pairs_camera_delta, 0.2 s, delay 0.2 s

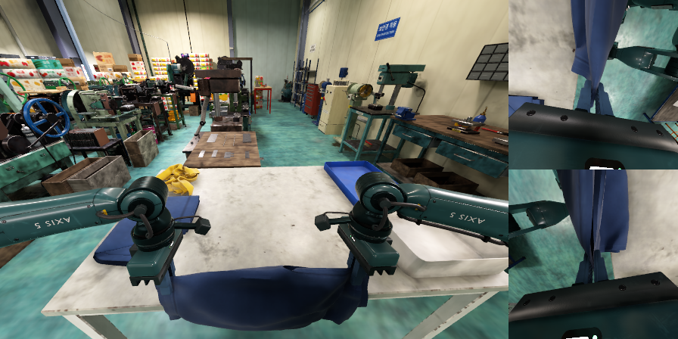R 221 236 375, 0 94 35, -4 -35 94, 5. L -182 244 360, 0 94 35, 4 35 -94, 9. Base. Head -8 30. Camera 528, 0 -87 -50

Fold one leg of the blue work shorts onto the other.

R: position x=+0 y=+47 z=+27 rotation rx=-0.8 ry=+0.0 rz=+0.0 grip=-5 | L: position x=+0 y=+46 z=+28 rotation rx=-1.0 ry=+0.2 rz=-0.4 grip=-9 | base forward=+0 left=+0 turn_left=+0.0
